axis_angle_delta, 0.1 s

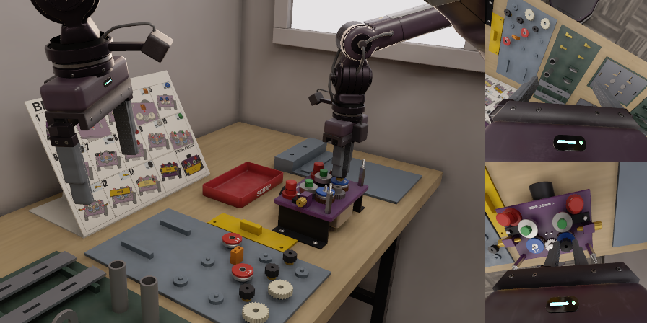R 472 -328 112, 0 0 -100, -10 -99 0, 24. L 523 285 304, -4 -14 -99, -36 93 -11, 110. Base. Camera 85 652 541, 51 -77 -38, -82 -57 3

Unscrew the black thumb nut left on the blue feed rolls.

right position: 0.0 0.0 0.0; rotation: 0.00 0.00 1.00 27.7; gripper: 2.0
left position: 0.0 0.0 0.0
base: 0.0 0.0 0.0
